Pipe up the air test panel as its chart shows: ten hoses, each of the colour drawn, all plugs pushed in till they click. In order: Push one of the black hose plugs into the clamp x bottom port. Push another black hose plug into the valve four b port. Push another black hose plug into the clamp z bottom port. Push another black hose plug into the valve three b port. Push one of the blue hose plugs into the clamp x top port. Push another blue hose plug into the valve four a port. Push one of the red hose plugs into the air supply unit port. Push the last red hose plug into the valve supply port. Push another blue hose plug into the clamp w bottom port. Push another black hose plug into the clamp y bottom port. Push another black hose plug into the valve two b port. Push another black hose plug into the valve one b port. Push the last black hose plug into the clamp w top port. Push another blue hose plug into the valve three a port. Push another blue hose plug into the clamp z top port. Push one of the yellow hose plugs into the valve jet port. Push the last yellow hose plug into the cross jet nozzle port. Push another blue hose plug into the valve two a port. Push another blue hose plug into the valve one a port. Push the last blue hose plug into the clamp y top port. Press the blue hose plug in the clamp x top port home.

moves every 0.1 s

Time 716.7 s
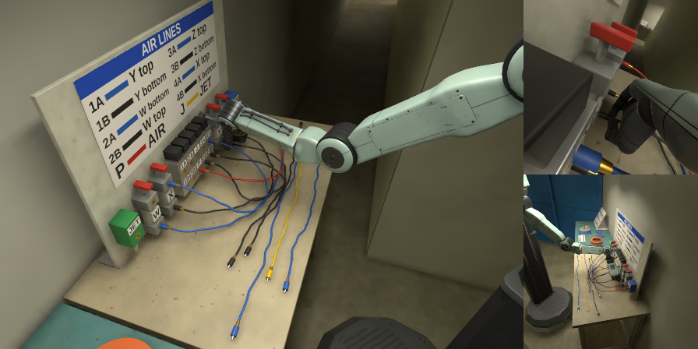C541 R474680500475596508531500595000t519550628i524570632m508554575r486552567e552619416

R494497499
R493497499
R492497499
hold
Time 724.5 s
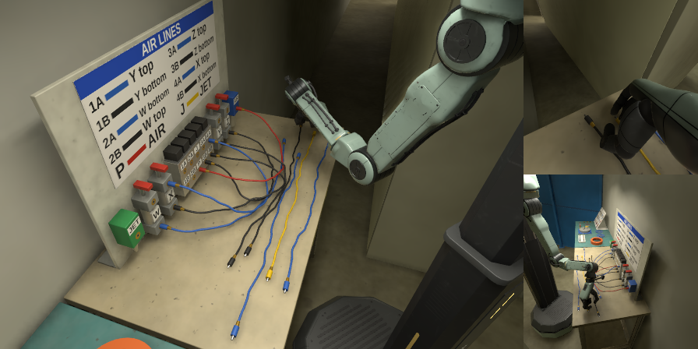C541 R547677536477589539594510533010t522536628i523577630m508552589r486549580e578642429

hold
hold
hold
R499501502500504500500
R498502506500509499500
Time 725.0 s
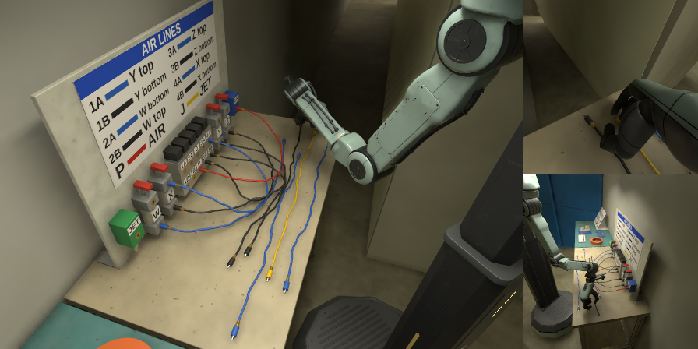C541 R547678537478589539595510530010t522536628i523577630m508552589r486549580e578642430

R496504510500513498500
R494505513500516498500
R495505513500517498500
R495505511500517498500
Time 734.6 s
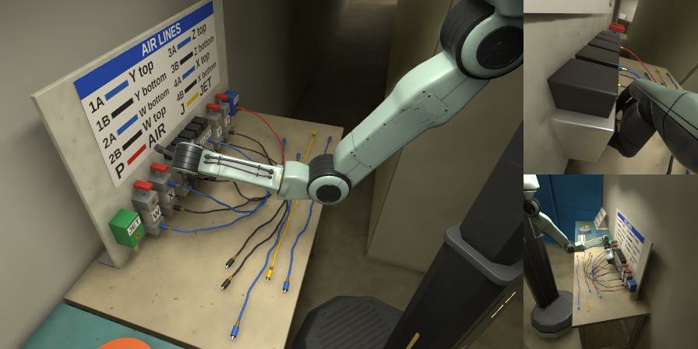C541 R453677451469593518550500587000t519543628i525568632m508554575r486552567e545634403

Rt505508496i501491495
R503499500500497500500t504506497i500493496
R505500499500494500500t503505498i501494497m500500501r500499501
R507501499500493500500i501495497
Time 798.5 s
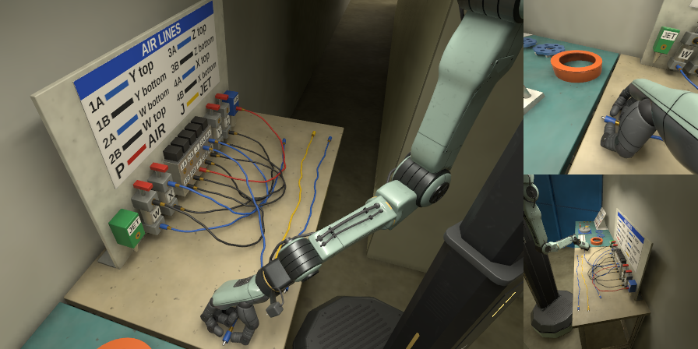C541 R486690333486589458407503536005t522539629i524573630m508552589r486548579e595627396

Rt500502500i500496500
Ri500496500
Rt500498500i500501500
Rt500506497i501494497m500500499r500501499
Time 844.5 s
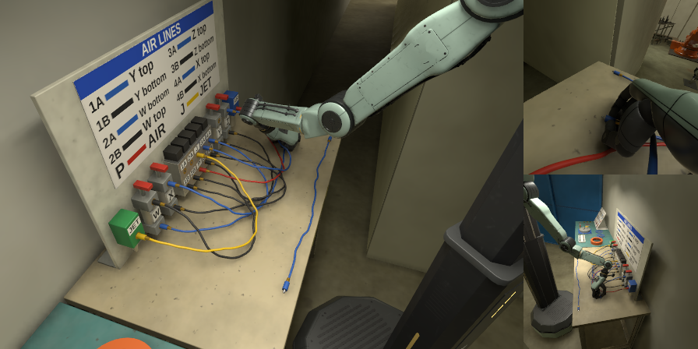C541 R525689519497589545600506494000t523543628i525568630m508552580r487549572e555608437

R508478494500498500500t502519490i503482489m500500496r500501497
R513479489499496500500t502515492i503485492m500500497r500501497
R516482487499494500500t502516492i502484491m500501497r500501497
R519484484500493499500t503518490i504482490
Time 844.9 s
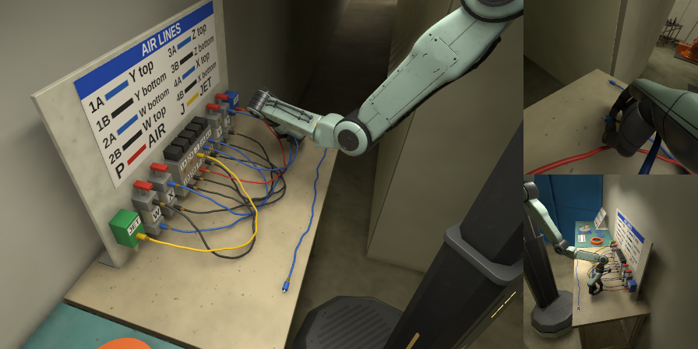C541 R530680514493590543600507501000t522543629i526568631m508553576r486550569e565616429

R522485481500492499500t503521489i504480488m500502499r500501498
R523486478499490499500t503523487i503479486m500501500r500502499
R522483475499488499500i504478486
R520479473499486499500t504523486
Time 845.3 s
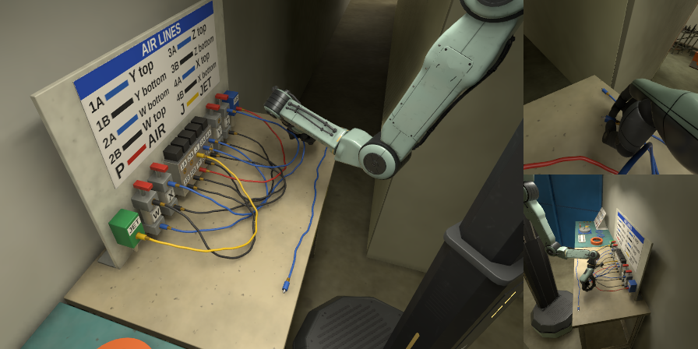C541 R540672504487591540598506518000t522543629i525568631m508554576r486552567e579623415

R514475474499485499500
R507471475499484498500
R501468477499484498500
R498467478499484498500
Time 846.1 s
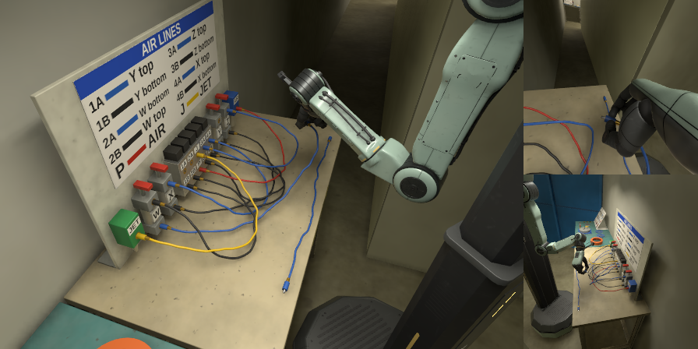C541 R539645483474592529579503561000t522543629i525568631m508554576r486552567e596627399

R496486492500493499500
hold
Rt503522487i504479486
Rt502518490i503482489m500500499r500500499
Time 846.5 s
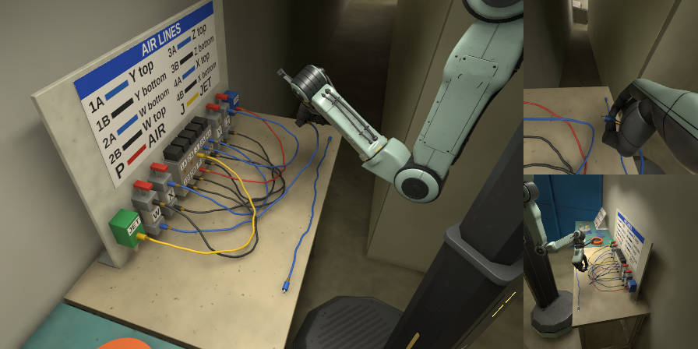C541 R538643482474593528577502564000t522543629i525568631m508554576r486552567e597627399

R499499499500499500500t502514493i502486492m500501498r500501498
R490499495500497499500t502511495i502489494r500500499
R479500489500494498500m499500500
R468499484500492498500m500499501r500499501
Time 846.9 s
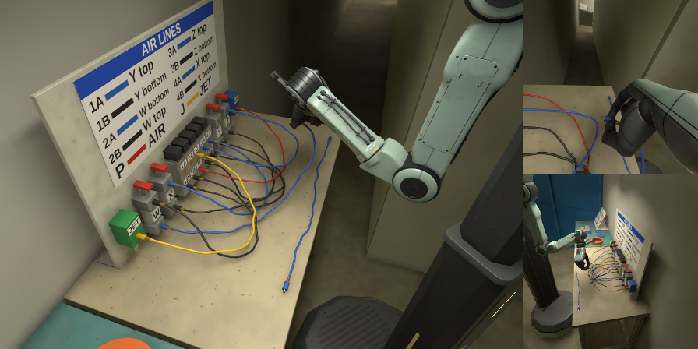C541 R532643478474593526573501569000t522542629i526568631m508555574r486552566e595627400

R460498479500490498500t501513493i501488493
R456496478500489497500m500500501
R455496478500488497500t502515492i502486492
R455497479500488498500t503518491i504484491
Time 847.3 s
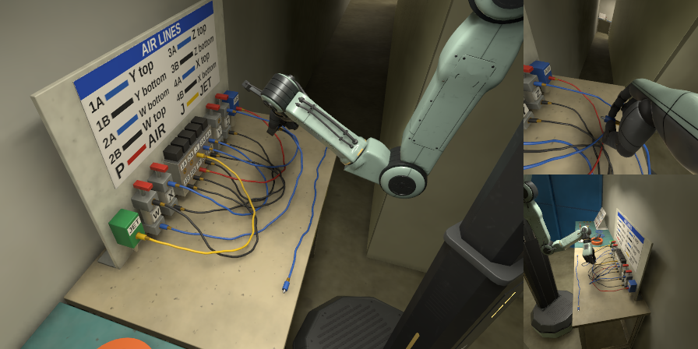C541 R513642468474594523560497580000t522543629i527568631m508554575r486552567e587626402

R456498479501488498500t503520489i503482488
R456499478501488497500t503522487i502480487
R456501476501489497500t504524486i505478485
R457505476502489498500
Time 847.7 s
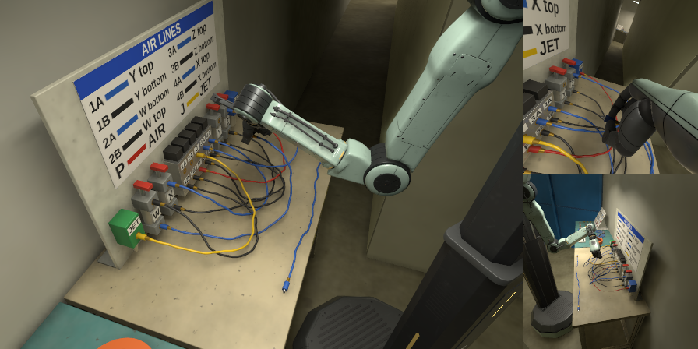C541 R493642458475595521546492589000t522543629i525568631m508554575r486552567e577624402

R458511477503489498500t504523486
R461518479505490498500
R464525481506492499500
R466532488505494500500
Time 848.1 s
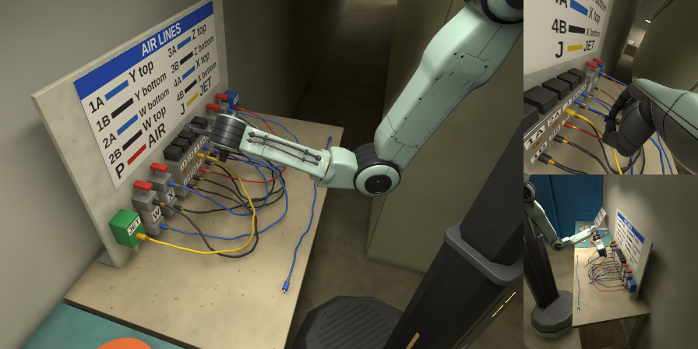C541 R478649449476594525534484593000t522543629i525568631m508554575r486552567e569622400

R468535495504496500500
R474530501
R482523505500499501500
R492513504
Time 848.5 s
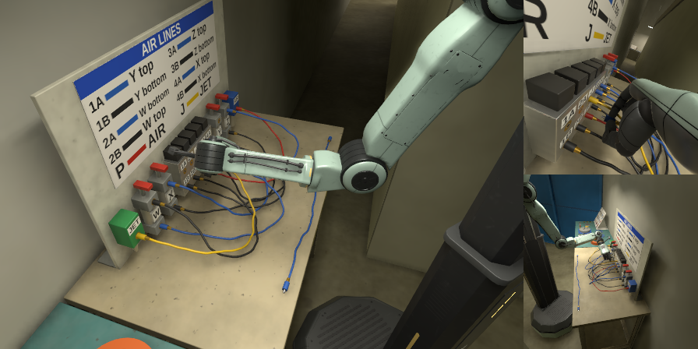C541 R466663449475593528530480593000t522543629i525568631m508554575r486552567e561620399

hold
Rt503522487i504479486
Rt503518490i504482489m500500499r500501500
R500500501t502514493i503486492m500500498r500501499
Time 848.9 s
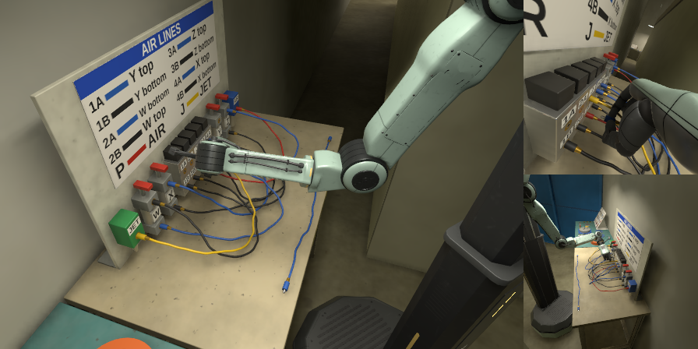C541 R466663449475593528530480593000t522543629i525568631m508554575r486552567e561620400

Rt502511494i502488493m500500499
hold
Ri497489494m500500501r500499501
hold
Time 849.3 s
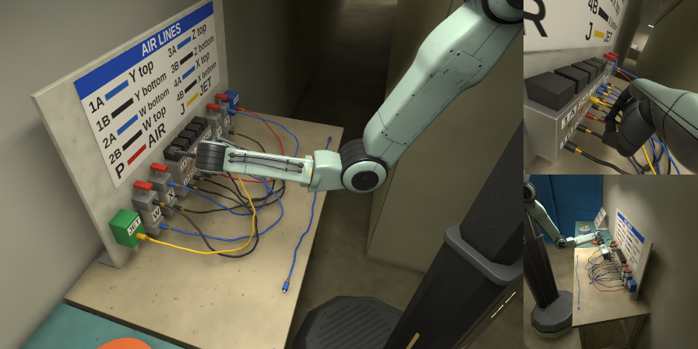C541 R466663449475593528530481593000t522543629i525568631m508554574r486552566e561620400

hold
hold
hold
hold
R491499501500502499500
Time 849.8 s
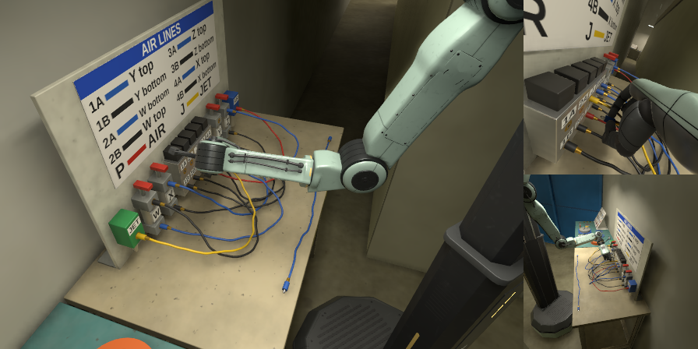C541 R466663449475593528531480593000t522543629i525568631m508555575r486552567e561620400

R482499503500504499500
R478499504500504499500t502513494i501488493m500500501
R481499503500504499500t502512494
R486498502t502514493i502487492
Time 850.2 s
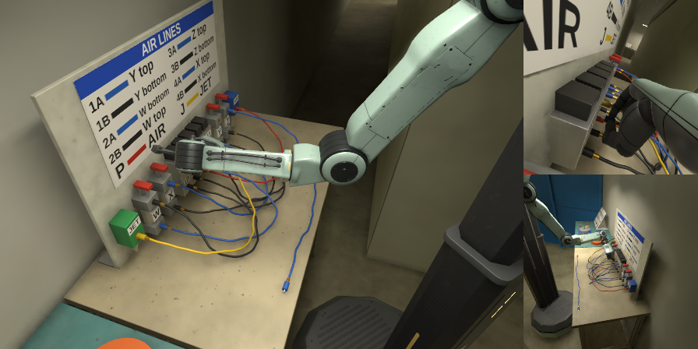C541 R457663451478593529536480591000t522543629i524568631m508554576r486552567e549614400

R491498502
R493499502t502512494i502489494
R493499502
R494500501t503513494i503488493
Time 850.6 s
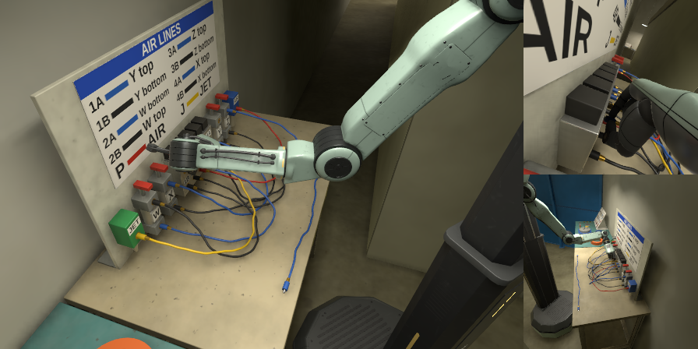C541 R454663451478593529536480591000t521543629i524568631m508555576r486552567e545612401

Rt503515492i503485491
Rt503517491i503483490
Rt504519490i502481488
Rt504521488i501479486
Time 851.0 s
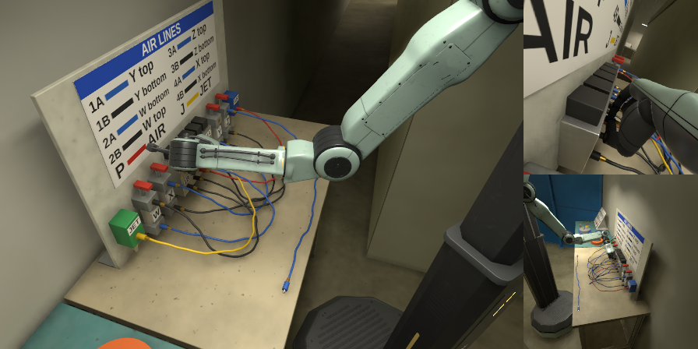C541 R454663451478593529536480591000t521543629i525568632m508555576r486552567e545612401

Rt505523486i503477484
hold
hold
R495500501500501500500
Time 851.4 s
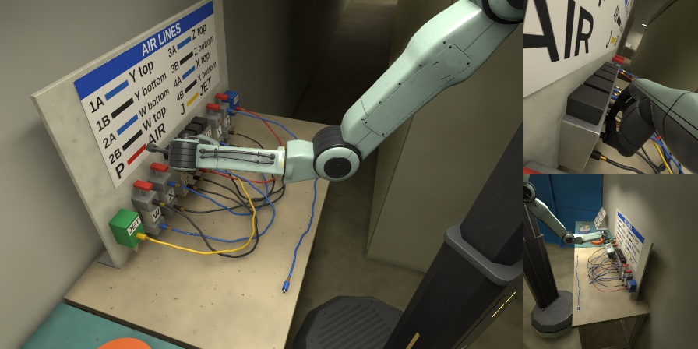C541 R454663451478593529536480591000t521543629i525568631m508555576r486552567e545612401

R492500502500503500500
R489499502500505500500
R487499502499505500500
R488499502499504500500
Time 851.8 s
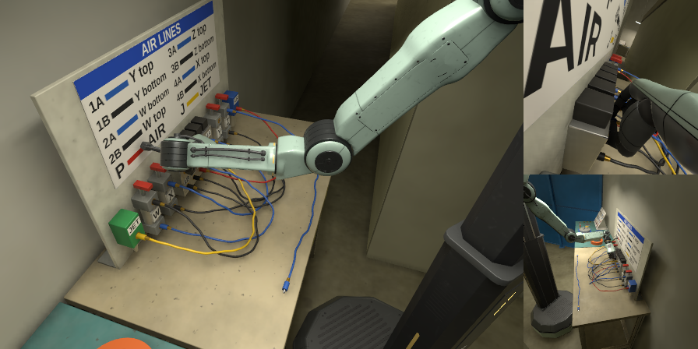C541 R452663452481593530543480588000t519544628i525568632m508555576r486552567e540608401

hold
hold
R495499501t505516492i503483490
R497499500t502505498i501494498
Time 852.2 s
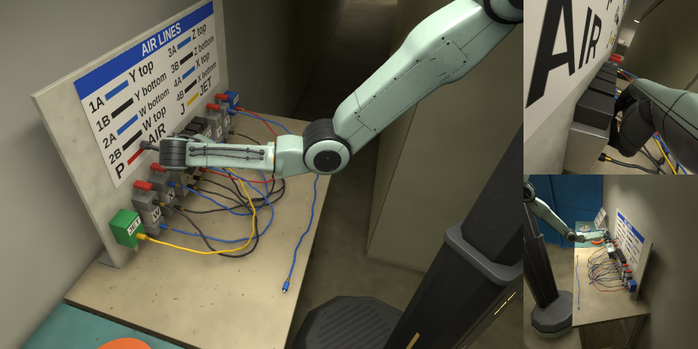C541 R452663452481593531544480588000t519544629i524568632m508555576r486552567e539608401

R498499499t500499500i501500500
Ri500501500
Rt500499500
Rt500499499i500500499
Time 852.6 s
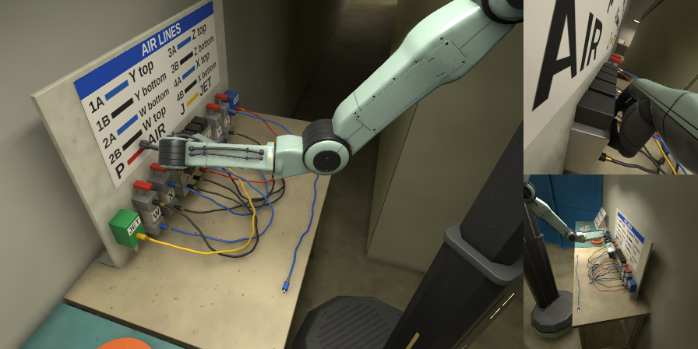C541 R452662452480593530544480588001t518542629i524571632m508555576r486552567e539608401

Rt500496500i500502499
Rt502493500i500507499m500499504r500498504
Ri499509498m500499507r500497507
Rt503497500i499505499m500500507r500497508
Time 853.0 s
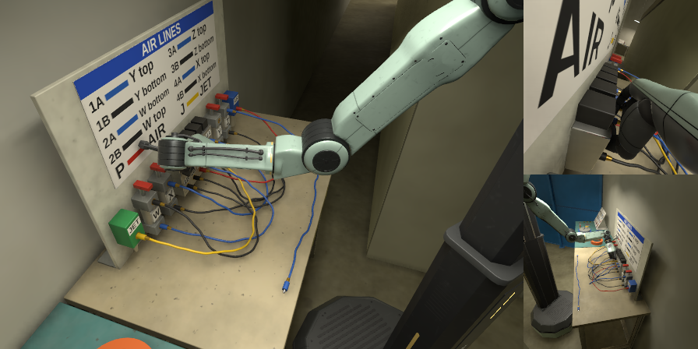C541 R452662451481593530543480588010t520536628i524578630m508553581r487549572e539608401

R501499500i499501500m500500507r500499507
R505490499t503499500i500498500m500499506r500500505
R509480496500498500500m500499505r500500504
R515479489500494501500
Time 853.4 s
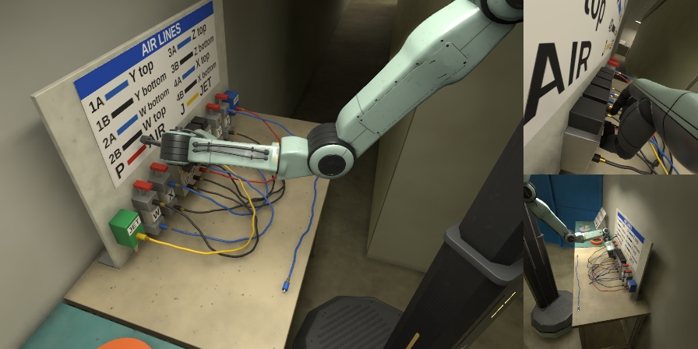C541 R454657450479593530541481589010t523535628i524577630m508553588r487548579e542610401

R520482484499491501500t499500500m500500502
R522485481499489501500
R523491478499486502500
R524496476499483502500
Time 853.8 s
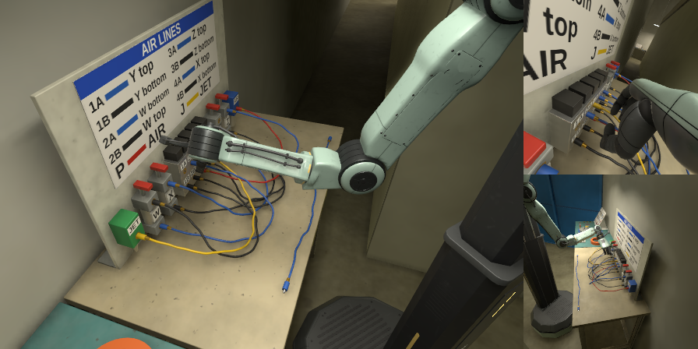C541 R464651441472593523523483596010t522535628i524577630m508552590r487548580e559619398

R524498476498482502500
R525499476498482501500
R525500476498483501500
R524501476497483502500
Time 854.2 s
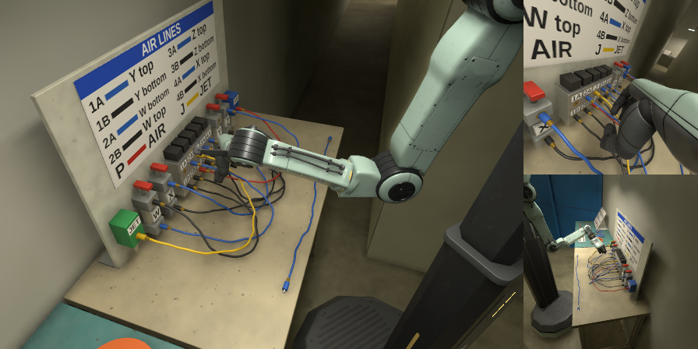C541 R475650429465593512497486599010t522535628i524577630m508553590r487548580e580625397

R524500475497483501500
R525500475497483501500
R524502474497482501500
R524505474497482501500
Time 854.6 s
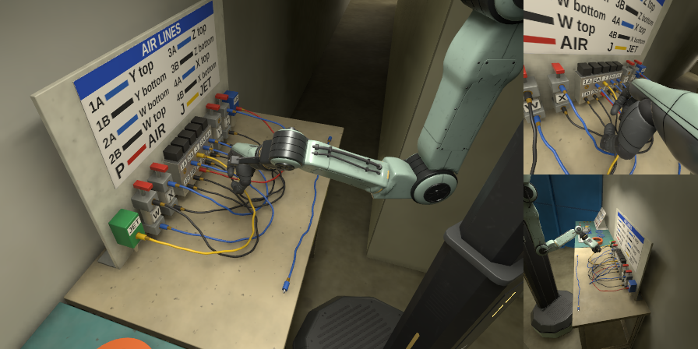C541 R486651417463593498470490595010t522535628i524577630m508553590r487548580e600627398

R523508474497483501500
R523511473497483501500
R524513474497482500500
R524516476496482500500
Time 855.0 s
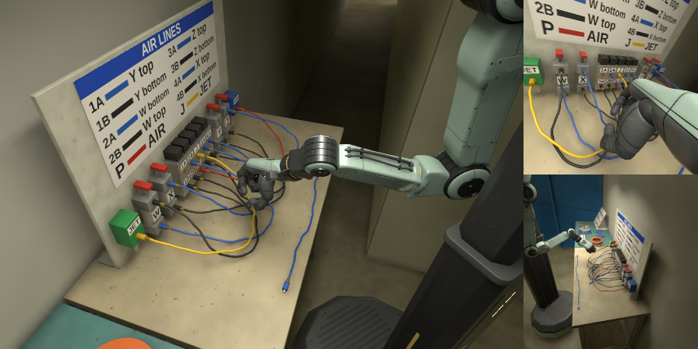C541 R497656405465592485446493584010t522535628i524577630m508553590r487548580e618625400

R523519476496483500500
R523521476496483500500
R523522475497482499500
R522521475497482499500
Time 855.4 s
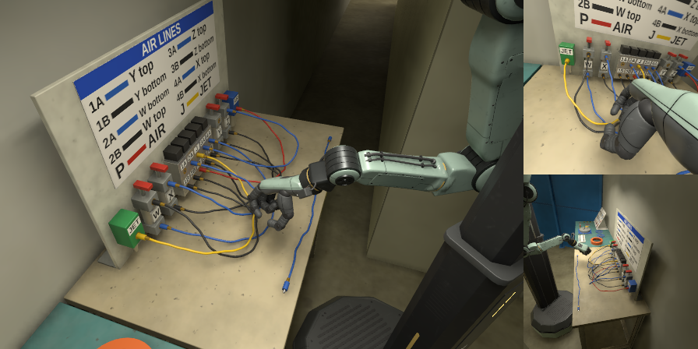C541 R506664395470592473428497569010t522535628i524577630m508553590r487548580e633621401

R522521474496483499500
R523521474496483499500
R523521474497483499500
R521520476497484499500
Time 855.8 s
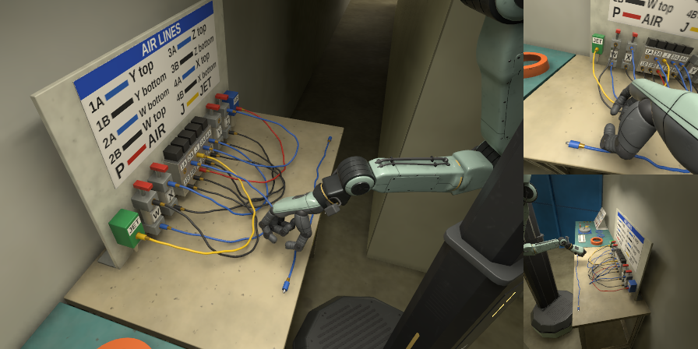C541 R518673382481591462411501546010t522535628i524577630m508553590r487548580e642617402

R518517480497486499500
R514512486498490499500
R507506493498495499500
R502503498499498499500
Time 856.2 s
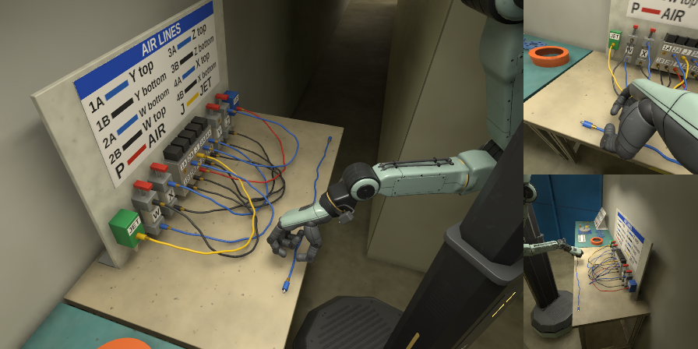C541 R524677377487590458406502534010t522535628i524577630m508553590r487548580e645615402

hold
hold
hold
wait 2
R497506490
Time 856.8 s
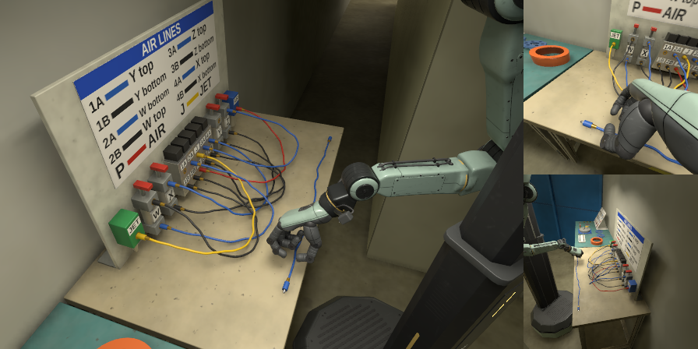C541 R524678377488590458406503534010t522535628i524577630m508553590r487548580e645616401

R494512480
R492517475499500500500
R492520476
R495519484
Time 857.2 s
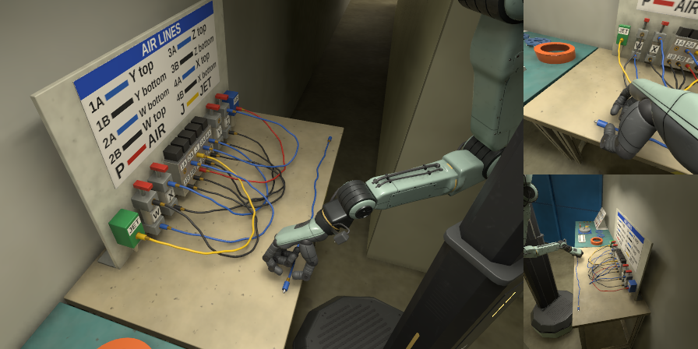C541 R521685367488590458406503534010t522535628i524577630m508553590r487548580e638618410

R498516493
R500513499
R500509501
R501505501
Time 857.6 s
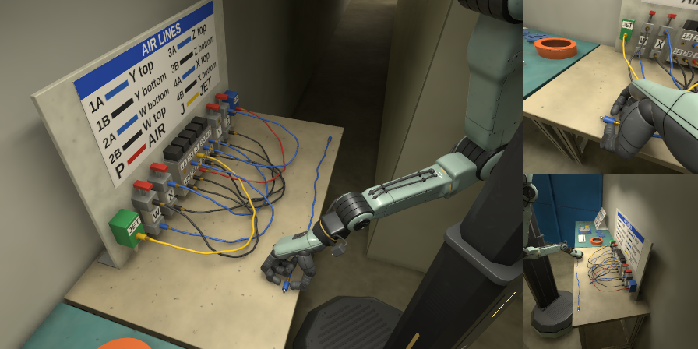C541 R520690365487589457406503534010t522536628i524576629m508553590r487548580e635619410

Rt500500501
Ri499501502
hold
Rt500501501i499500502
R501504500500501499500t500504500i500497501
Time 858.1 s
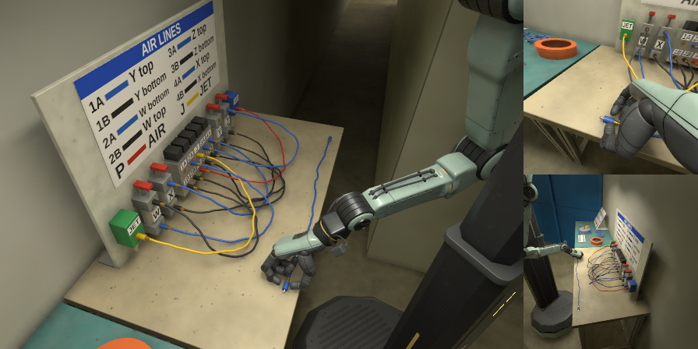C541 R520690365487589457406502534009t522536628i524576630m508553590r487548580e635619410

Ri500496500
Rt500504500i500496500
R502504500i500496501
Ri500496501
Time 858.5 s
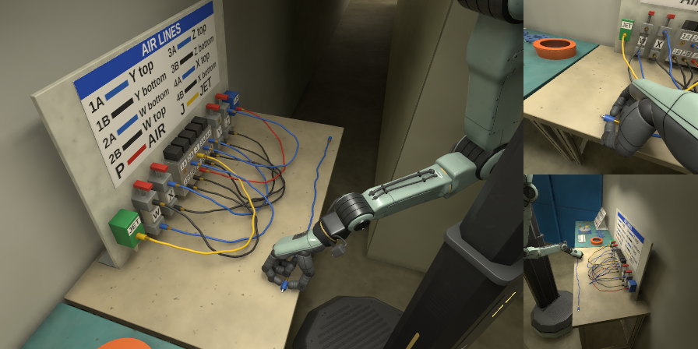C541 R520690365487590457406503535003t523540628i524572630m508553590r487548580e635619411

hold
Rt500501499i501498499
Rt501510495i502490495m500500497r500501497
Rt502518490i504484490m500499496r500500496
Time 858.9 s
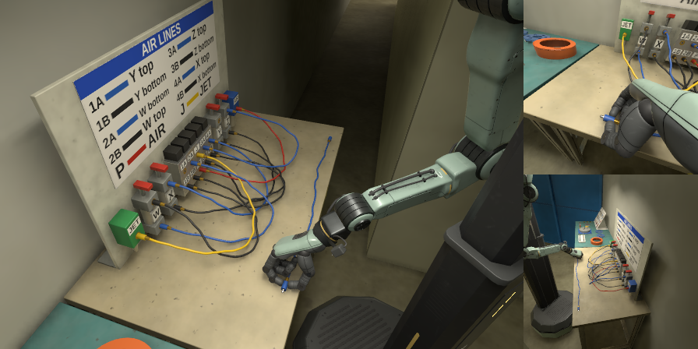C541 R520690365487590457406503535000t523541627i525569629m508553589r487548579e635619411

Rt502520489i503483490
Rt502521489i504482490m500500496r500500497
R502502501t502520490m500500496r500500497
R502501501m500500496r500500497
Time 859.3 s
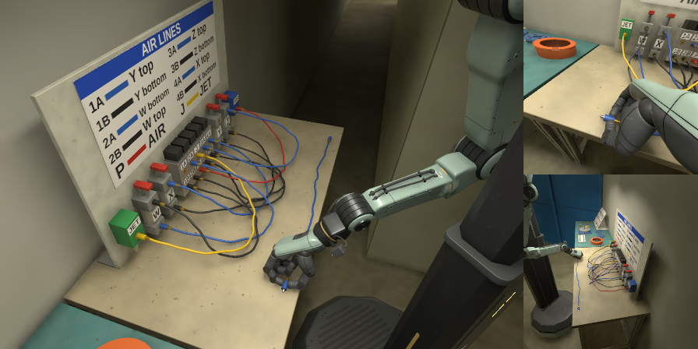C541 R520690365487590457406503535000t523543627i525569629m508552583r487549574e635619411

R501499500i504481489m500500496r500501497
R500498500m500500496r500501497
Rt502518490i503482490m500500496r500501497
Rt502514492i503486492m500500497r500501497
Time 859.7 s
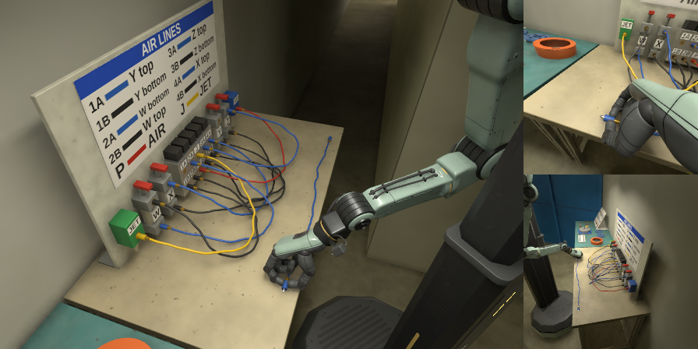C541 R520690365487590457406503535000t523543628i525569630m508552579r487549571e636619411

Rt501510495i501490495m500500497r500501497
Rt501508496i499492496m500501498r500501497
Rm500502499r500501498
Rr500501499
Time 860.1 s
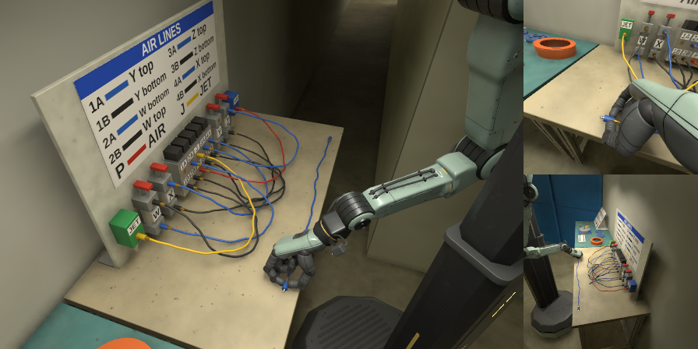C541 R520690365487590457406503535000t522542628i525568630m508553575r486551567e636619411

R500498500
R499489501
R497479504500502500500
R491473513501508501500
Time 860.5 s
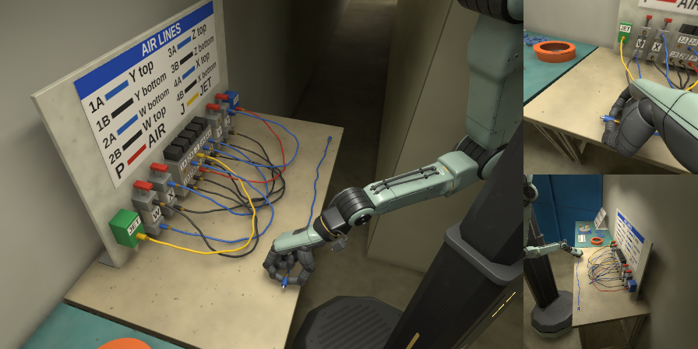C541 R519685366487590457407503536000t522542628i525568630m508554576r486551566e636619410

R486472522502514501500t502510495i502491495r500500501
R483476526502516501500t502512494i502489494
R481481527503517501500t502514493i502487493
R481484527503518501500t502516491i503485491
